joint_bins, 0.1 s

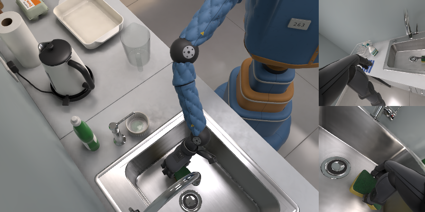R joints 70 38 -115 63 42 -52 113, 571 -424 756, -1 0 -100, 61 -79 -1, 45, tips 17 12 124, 26 74 125, 6 73 125, -15 69 122. L joints 121 13 -85 105 -97 95 -88, 432 -22 1259, 0 0 -100, -100 0 0, 96, tips 17 13 122, 29 -106 123, 6 -107 125, -18 -107 121. Torso joints 425. Camera 872 -413 1910, -45 -9 -89, -11 99 -4

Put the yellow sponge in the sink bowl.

124 125 129 122 127 131 128 79 128 128 128 128 128 128 128 128 128 128 128 128 128 128 128 128 128 128 128 255 128 128 128 128 128 128 128 128 128 128 128 128 128
